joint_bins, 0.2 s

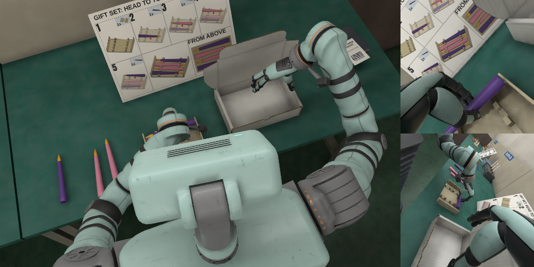R joints 27 46 13 116 135 -135 18, 407 -292 200, 0 0 -100, 35 94 0, 81, tips 13 -10 103, 18 89 104, 3 89 105. L joints 41 9 -45 101 39 -118 97, 469 -11 42, 0 0 -100, -100 -2 0, 11, tips 12 -26 104, 17 -49 105, 3 -50 105. Torso joints 250. Base. Camera -60 24 1065, 42 -9 -90, -32 -95 -5

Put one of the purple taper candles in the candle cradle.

128 129 128 128 129 128 128 255 128 128 128 128 128 128 128 128 128 129 131 122 124 125 137 129 0 128 128 128 128 128 128 128 128 128 127 128 128 128
